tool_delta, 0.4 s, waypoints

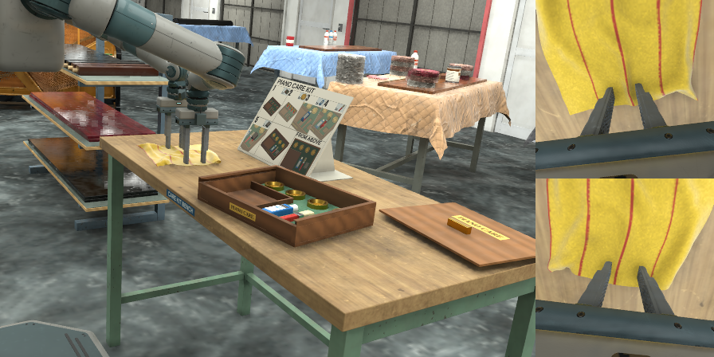R -194 512 1893, 0 100 0, 90 0 43, 47. L -285 512 2070, 0 100 0, -89 0 -46, 38. Base. Camera 526, 2 28 96, 100 -9 0

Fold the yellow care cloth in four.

R500500503500500499499 L492500503500500500509 B500500500
